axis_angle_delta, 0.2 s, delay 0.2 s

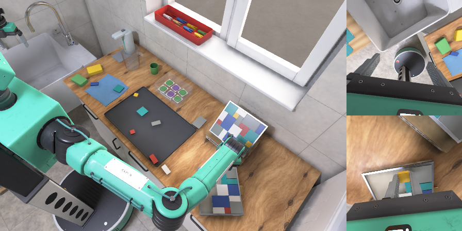R 411 -733 58, 0 1 -100, 51 -86 -1, 25. L 348 506 304, 0 0 -100, 59 -80 0, 110. Base. Camera -38 -731 1065, 48 29 -83, 52 -85 0

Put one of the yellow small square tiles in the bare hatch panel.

right position: -0.1 -0.6 -1.5; rotation: -0.84 -0.06 0.55 0.2; gripper: 2.0
left position: 0.0 0.0 0.0; rotation: -0.93 0.37 0.01 0.1
base: 0.0 0.0 0.0
